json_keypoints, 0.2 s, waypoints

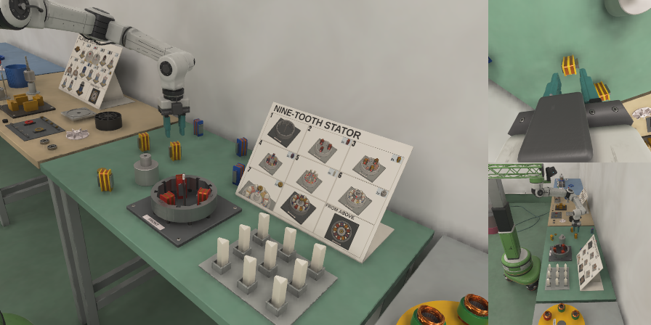R 722 -177 106, 0 0 -100, -91 41 0, 39. Base. Camera -59 -1098 616, 70 55 -46, 64 -77 5
{"arm": {"points": [721.9, -176.7, 226.4, 748.5, -188.8, 106.4, 695.2, -164.5, 106.4]}, "base": [0.0, 0.0, 0.000]}

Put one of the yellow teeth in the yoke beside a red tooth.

{"arm": {"points": [723.0, -175.5, 205.1, 749.9, -186.9, 85.0, 695.9, -164.1, 85.1]}, "base": [0.1, 0.0, 0.000]}
